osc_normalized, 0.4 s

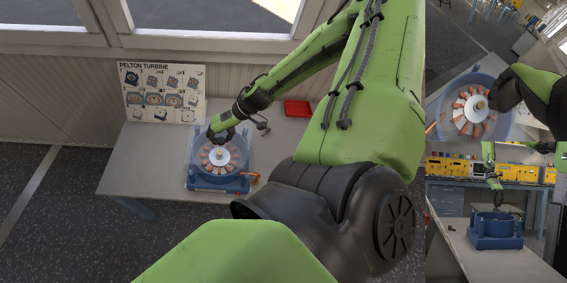R 379 -288 222, 0 0 -100, 54 84 0, 24, tips 16 26 124, 23 65 125, 7 65 125, -11 43 56. Base. Head -37 57. Camera 106 -43 783, 43 -33 -84, -61 -80 0

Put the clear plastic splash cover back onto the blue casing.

[-0.001, -0.003, -0.139, 0.000, 0.000, 0.000, 0.81, 0.000, 0.000, 0.000, 0.000, 0.000, 0.000, 0.000, 0.000, 0.000, 0.000, 0.000, 0.000, 0.000, 0.000, 0.000, 0.000, 0.000]
